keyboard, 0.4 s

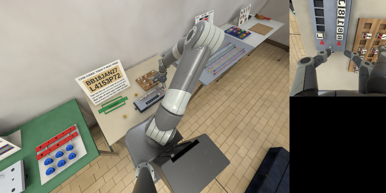R 145 771 605, -1 100 1, -60 -2 80, 39, tips 0 -33 175, 30 120 160, 0 30 178, -30 121 161. Base. Camera 871, 0 85 53, 100 0 0

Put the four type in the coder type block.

> a1 f3 w93 index 0 1 -1 ring 0 1 -1
